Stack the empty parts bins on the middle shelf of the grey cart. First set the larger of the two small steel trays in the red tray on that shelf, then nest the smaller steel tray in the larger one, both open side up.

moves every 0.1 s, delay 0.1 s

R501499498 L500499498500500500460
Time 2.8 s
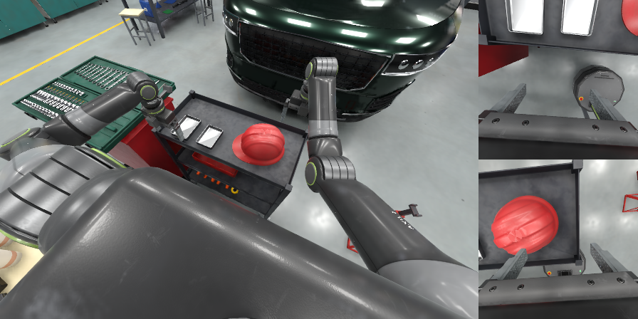C559 R558620360500600500590500456110e557590290 L429629354500600500590500456110e379580301

R504499499502501500500 L501498503501498500460
R510498500504502500500 L501497509503494501460
R519498500508504500500 L502497519505488502500
R528497500512506499500 L502496530507482503500
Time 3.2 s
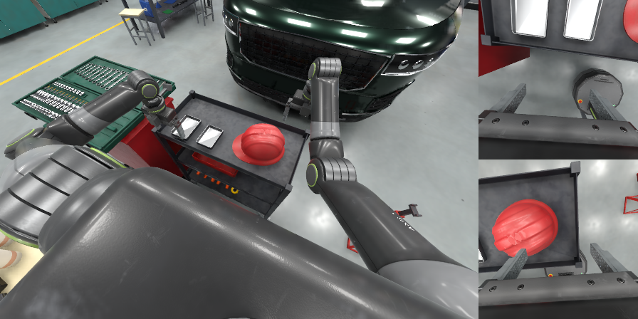C559 R563619360500600506588503454110e559593289 L430629359499600503594502465110e382583303

R537495498516508498500 L503494539509477503500
R546492494518509497500 L503493545511473504460
R550488488520509495500 L503492547511471504460
R550485482521510494500 L503491548512471504460
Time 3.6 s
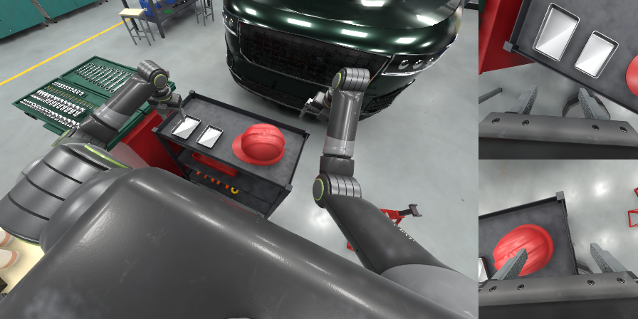C559 R581616358507594532582513445110e566604280 L430626379490598515599509505057e395593313

R547482476521510493500 L502491547512471505460
R544479472520509491500 L502491545512471505500
R540477467519508490500 L502490544513470505500
R535475463518507489500 L502490543513471506500
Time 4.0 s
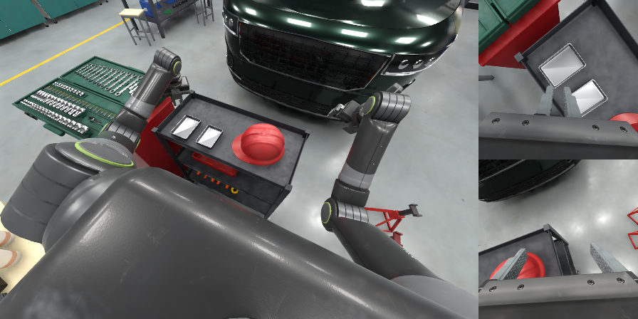C559 R600607346524578557576521439110e573616265 L431623399475594524586511549017e413597325

R528474462516506489500 L503489541513472507500
R522474463514504490500 L503488539513472507500
R516477467512503491500 L503489535513475507500
R510481472510503492500 L502490529512479507500
